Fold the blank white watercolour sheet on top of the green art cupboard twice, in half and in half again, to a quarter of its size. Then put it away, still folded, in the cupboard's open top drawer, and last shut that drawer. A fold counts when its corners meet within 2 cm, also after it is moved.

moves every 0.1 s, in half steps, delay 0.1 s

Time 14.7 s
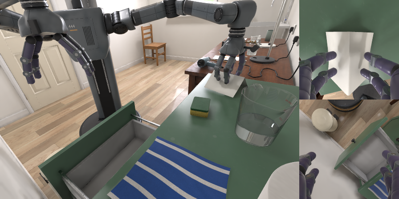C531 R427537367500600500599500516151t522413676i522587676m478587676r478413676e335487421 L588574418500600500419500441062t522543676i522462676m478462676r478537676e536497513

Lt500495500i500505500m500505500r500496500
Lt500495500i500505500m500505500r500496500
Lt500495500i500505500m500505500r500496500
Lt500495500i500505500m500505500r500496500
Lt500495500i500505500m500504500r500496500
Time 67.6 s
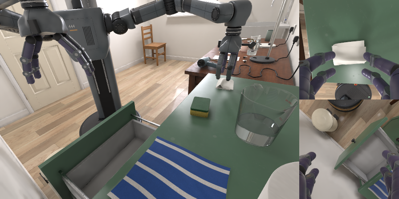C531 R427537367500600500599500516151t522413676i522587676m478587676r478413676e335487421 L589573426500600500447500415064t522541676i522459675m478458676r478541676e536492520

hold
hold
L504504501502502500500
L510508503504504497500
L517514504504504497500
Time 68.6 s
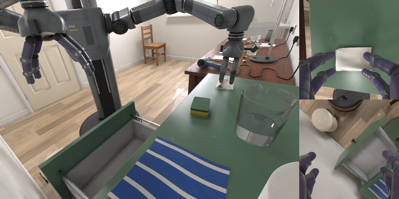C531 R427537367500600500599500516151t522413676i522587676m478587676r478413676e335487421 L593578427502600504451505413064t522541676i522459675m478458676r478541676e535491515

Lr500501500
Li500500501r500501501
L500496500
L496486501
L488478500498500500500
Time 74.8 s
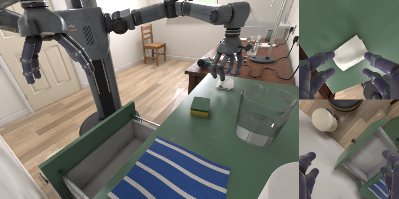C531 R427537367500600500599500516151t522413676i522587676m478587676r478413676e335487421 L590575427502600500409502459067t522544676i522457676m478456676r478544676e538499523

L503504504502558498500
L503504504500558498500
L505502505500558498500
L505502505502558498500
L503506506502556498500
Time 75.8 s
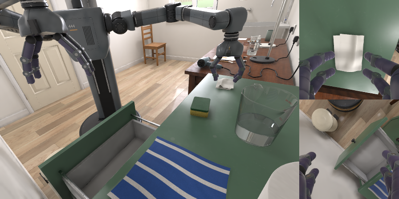C531 R427537367500600500599500516151t522413676i522587676m478587676r478413676e335487421 L592580429505600497412505547068t522544676i522457676m478456676r478544676e538505527

L500518500
L500514500
L500510500
L500510500
L500510500
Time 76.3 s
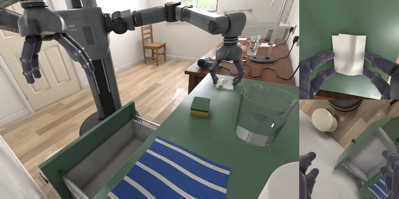C531 R427537367500600500599500516151t522413676i522587676m478587676r478413676e335487421 L592584429505600498412505547068t522544676i522457676m478456676r478543676e538504526

hold
hold
Lm500510501
Lr500502501
Lm500510501
Lm500511500
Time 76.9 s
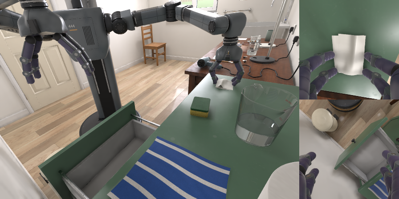C531 R427537367500600500599500516151t522413676i522587676m478587676r478413676e335487421 L592584429504600498412505547067t522543676i522457676m478463677r478543675e538504525

Lm500512499
Lm500512499
Lm500513498
hold
Lm500511498
hold
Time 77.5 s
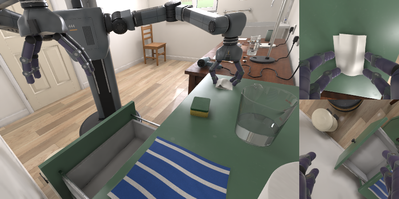C531 R427537367500600500599500516151t522413676i522587676m478587676r478413676e335487421 L592584429505600498412505547068t522545676i522457676m478471678r478544675e538504525

hold
Lm500505498
Lm500511498
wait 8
Lm500511498
hold
Lm500512498
Lm500512498
Lm500513498
Lm500513497
Lm500514497
hold
hold
L498510502498500500500m500514496
L496510503497500496500
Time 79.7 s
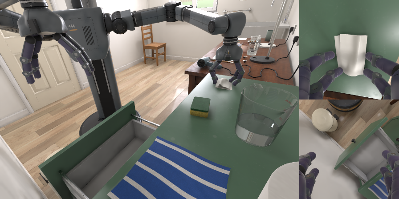C531 R427537367500600500599500516151t522413676i522587676m478587676r478413676e335487421 L592584429506600498412506547070t522546676i522457676m478476679r478545676e538504526

Lm500514496
L498510502498498500500m500514496
Lm500514496
L500510500
hold
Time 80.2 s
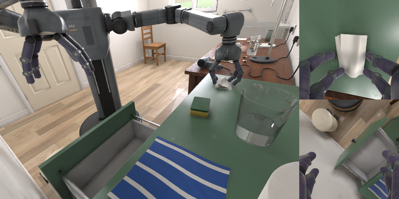C531 R427537367500600500599500516151t522413676i522587676m478587676r478413676e335487421 L592584429507600496412508547070t522546676i522457676m478481678r478545676e539508528

hold
hold
Li500499500m500480499r500499500
L500508500t500497500m500464496
L500506500t500497500m500461495
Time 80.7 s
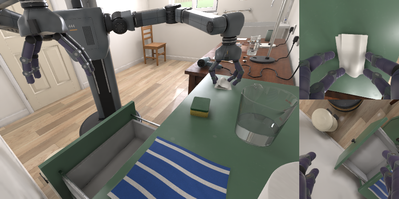C531 R427537367500600500599500516151t522413676i522587676m478587676r478413676e335487421 L592584429507600497412508547070t522546676i522457676m478482677r478545676e538507528

L500502500m500477497
L500500500m500498500
L500498500m500507502r500500501
L500494500t500501500m500508502
L500492500500500500500m500505501
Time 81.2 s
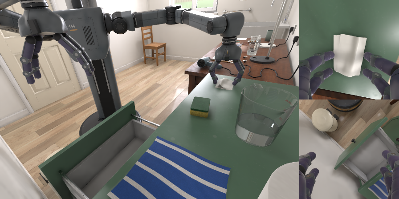C531 R427537367500600500599500516151t522413676i522587676m478587676r478413676e335487421 L592584429507600496412508547067t522543676i522456676m478451675r478544676e539508528

L502488500503500504500
L502480498505500507500
L497470492505500509500
L492466487503500508500
L492470485
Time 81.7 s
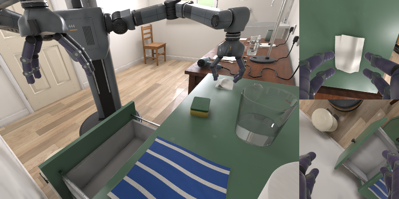C531 R427537367500600500599500516151t522413676i522587676m478587676r478413676e335487421 L592579429502600499412502547068t522544676i522456676m478456676r478544676e538500523

L492478485500500502500
L495488491
L498496498
hold
hold
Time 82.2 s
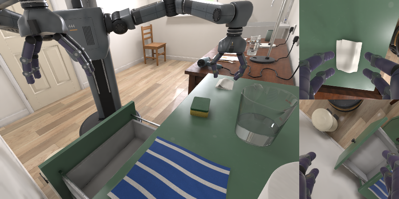C531 R427537367500600500599500516151t522413676i522587676m478587676r478413676e335487421 L590574426500600500412500547068t522544676i522456676m478456676r478544676e537495520

L503502493500504500500
L508506483500510500500
L512510472500514500500
L513514466500516500500
L510516470500514498500
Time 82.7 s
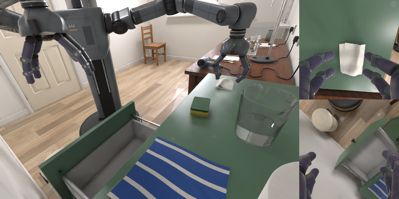C531 R427537367500600500599500516151t522413676i522587676m478587676r478413676e335487421 L592576423500600500415500553068t522544676i522456676m478456676r478544676e536493514

L507516481500510498500
L505514491
L501512496498502500500
L502512498
L502512500
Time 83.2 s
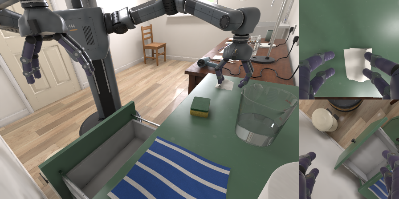C531 R427537367500600500599500516151t522413676i522587676m478587676r478413676e335487421 L594580418500600500420500559068t522544676i522456676m478456676r478544676e534492506

L502510500r500501500
L502512500
L502512500
L502510500
hold
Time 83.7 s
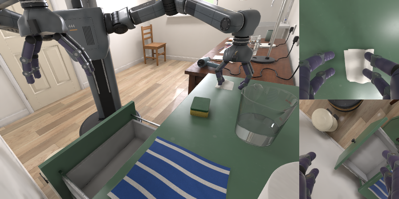C531 R427537367500600500599500516151t522413676i522587676m478587676r478413676e335487421 L594582417500600500420500560068t522544676i522456676m478456676r478543676e534492504

hold
Lr500502500
hold
hold
L500506500
L502508500
Lr500501501
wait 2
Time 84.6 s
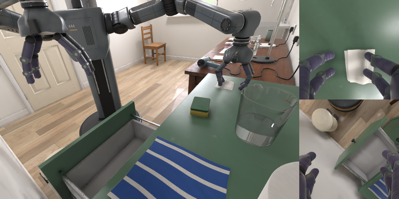C531 R427537367500600500599500516151t522413676i522587676m478587676r478413676e335487421 L594583417500600500420500560069t522544676i522456676m478456676r478545675e534493504

L500500502
L498496502
L498490502
L497484505
L495478507
L492474513500498500500
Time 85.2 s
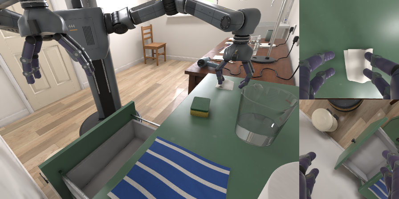C531 R427537367500600500599500516151t522413676i522587676m478587676r478413676e335487421 L594580418500600500420500559069t522544676i522456676m478456676r478545676e534492506

L488474528500496500500r500499500
L485480538500494500500
L485488538
L488492526500496500500
L494498513
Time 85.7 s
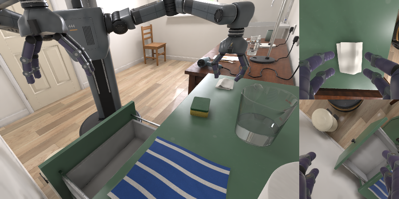C531 R427537367500600500599500516151t522413676i522587676m478587676r478413676e335487421 L591575425500600499418501557069t522544676i522456676m478456676r478545676e537495519

hold
L498500500
hold
hold
hold
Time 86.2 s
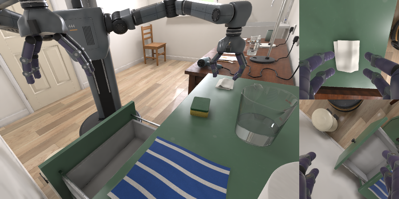C531 R427537367500600500599500516151t522413676i522587676m478587676r478413676e335487421 L590574427500600499417501556069t522544676i522456676m478456676r478545676e537497521

L495506505502500502500
L487514508505498503500
L483522510505496505500
L482528513503496508500
L487528510503498506500
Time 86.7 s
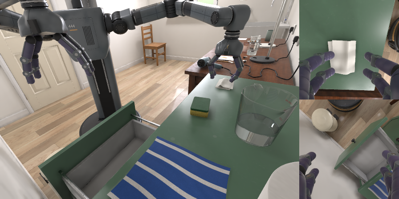C531 R427537367500600500599500516151t522413676i522587676m478587676r478413676e335487421 L587578428497600502416496554069t522544676i522456676m478456676r478545676e537497521

L493524505
L498518500
L498516500
L498508498
L492506499
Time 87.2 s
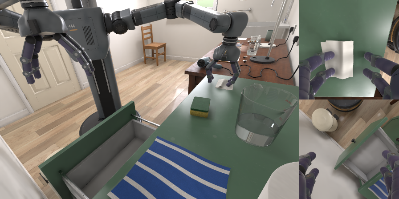C531 R427537367500600500599500516151t522413676i522587676m478587676r478413676e335487421 L586583429496600503416495554068t522544676i522456676m478456676r478545676e538499521

L478506499500502502500
L463504497
L455504494
L449506495500502502500m500500501
L445506496
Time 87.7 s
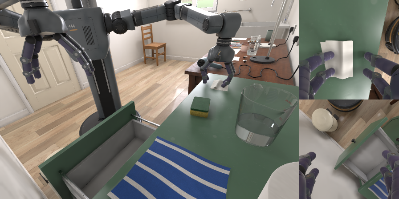C531 R427537367500600500599500516151t522413676i522587676m478587676r478413676e335487421 L579583428496600503416495554069t522544676i522456676m478456676r478545676e538502524

L445504496502502502500
L445504496502504502500
L445506494m500501500
L445506494
L445506496501502504500m500502500
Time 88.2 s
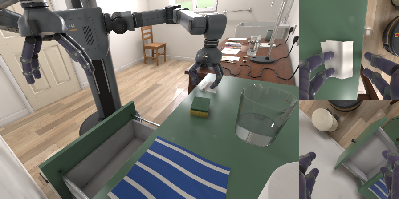C531 R427537367500600500599500516151t522413676i522587676m478587676r478413676e335487421 L565583426497600503418496556069t522544676i522456676m478455676r478544676e539508529

L445506496
L447504496500502502500
L455504496500502502500
L465504499
L480496501503502504500
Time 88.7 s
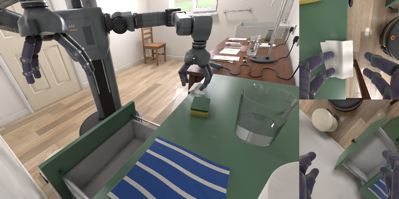C531 R427537367500600500599500516151t522413676i522587676m478587676r478413676e335487421 L550583424497600503418496558069t522544676i522456676m478456676r478545676e539512530

L492486501
L496470503
L495456505m500499500
L495460505
L495472505500500500500
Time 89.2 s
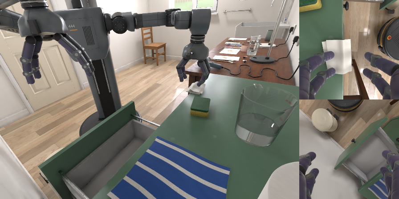C531 R427537367500600500599500516151t522413676i522587676m478587676r478413676e335487421 L548577425495600503419494558069t522544676i522456676m478457676r478544676e539513530

L496484501
hold
hold
hold
hold
hold
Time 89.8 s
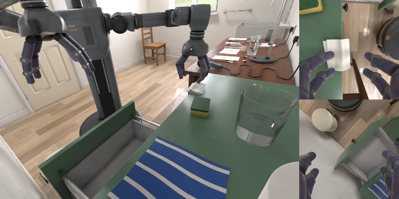C531 R427537367500600500599500516151t522413676i522587676m478587676r478413676e335487421 L547574425495600503419494558069t522544676i522456676m478456676r478544676e539513531

hold
L498500500
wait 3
L494500501495500493500t500492500i500508500m500508500r500491500
L488502504490500483500t500499500i500502500m500502500r500498500
L483504510482498472500t500499500i500502500m500502500r500498500e483612535
L478502513476498463500t500495500i500505500m500505500r500494500
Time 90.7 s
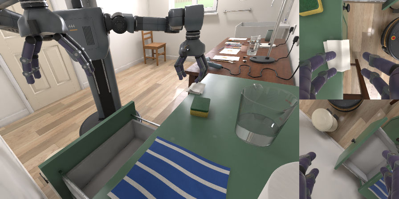C531 R427537367500600500599500516151t522413676i522587676m478587676r478413676e335487421 L546574425504600498419504558062t522541676i522460676m478460676r478540676e538524533

L474502518472496458500t500495500m500505500r500494500
L472500516469496456500t500495500m500505500
L472504516469498454500t500499500i500501500m500501500
L472504514471498454500t500498499i500502499m500502499r500498499
L474504514474498457500t500497500i500503500m500503500r500497500
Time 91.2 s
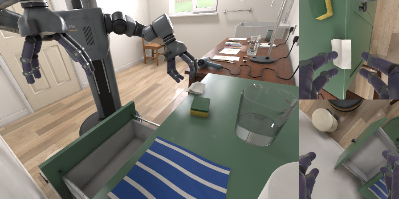C531 R427537367500600500599500516151t522413676i522587676m478587676r478413676e335488421 L540574429543586472429551548053t522536676i522464676m478464676r478535676e528548548

L477506511474498461500t500499500i500502500m500502500r500498500
L481508511477498465500r500498500e458542542
L481506511480498471500t500499500i500502500m500501500r500498500e436580531
L481506507482498472500m500502500e441566527
L485508506482498472500t500499500e466524529
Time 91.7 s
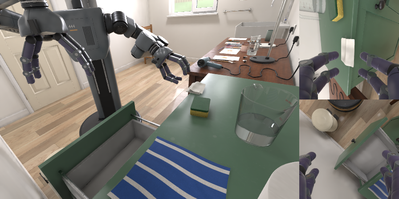C531 R427537367500600500599500516151t522413676i522587676m478587676r478413676e335488421 L536574431566562458448578533049t522534676i522466676m478466676r478532676e517560560

L490516503484500474500t500499500m500501500r500501500
L498528498487500478500
L509538493492500487500
L517542490
L515532490
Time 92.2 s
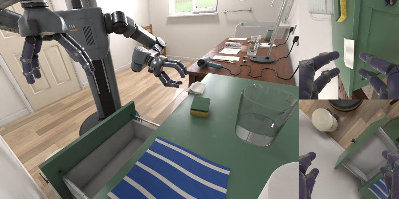C531 R427537367500600500599500516151t522413676i522587676m478587676r478413676e335488421 L536580431578541452465591522045t522533676i522468676m478468676r478532676e512562565

L509520493e504496499
L506510497e504494501
hold
hold
hold
L506500497
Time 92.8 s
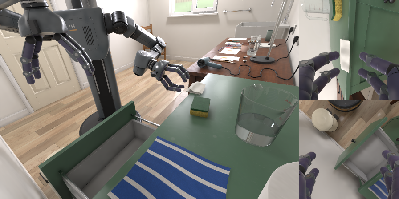C531 R427537367500600500599500516151t522413676i522587676m478587676r478413676e335487421 L538584430578541452465591522045t522533676i522468676m478468676r478533676e512562565

L513500492
L522500485
L528502482
L532504481
L530502482e510496488
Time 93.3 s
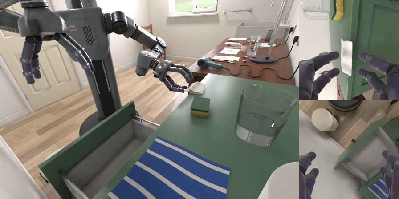C531 R427537367500600500599500516151t522413676i522587676m478587676r478413676e335487421 L542584427578541452465591522045t522533676i522468676m478468676r478533676e513563563

L524502484e513494490
L515500490
L507500495
hold
hold
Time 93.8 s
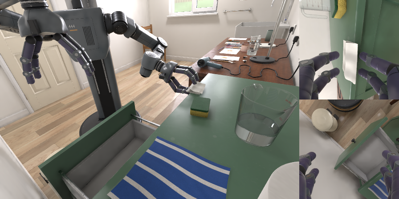C531 R427537367500600500599500516151t522413676i522587676m478587676r478413676e335488421 L548585423578541452465591522045t522533676i522468676m478468676r478533676e515562560

L498496500t500496500i500504500m500504500r500495500
L500492500i500505500m500505500
L500492500t500495500i500505500m500505500r500495500
L500492500t500495500i500505500m500505500r500495500
L500492500i500505500m500505500r500495500
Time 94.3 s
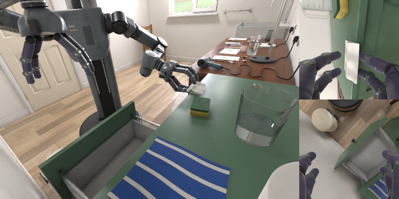C531 R427537367500600500599500516151t522413676i522587676m478587676r478413676e335488421 L548584423577541452465591522036t522528676i522473676m478472676r478528676e515562560

L500492500t500496500i500505500m500505500r500495500
L500492500t500496500i500505500m500505500r500495500
L500492500t500496500i500505500m500505500r500495500
L500492500t500496500i500505500m500505500r500495500
L500492500t500496500i500505500m500505500r500494500
